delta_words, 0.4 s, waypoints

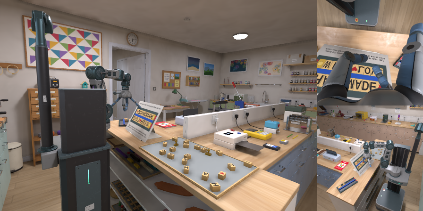R -274 204 1310, 0 100 0, 5 0 100, 26, tips 0 -22 158, 124 0 138, 0 22 157, -124 0 138. Base. Camera 417, 0 13 99, 100 -3 0

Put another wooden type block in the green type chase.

R near 1 tipaway 0 close 1t500500500i500500500m500500500r500500500 B386500498
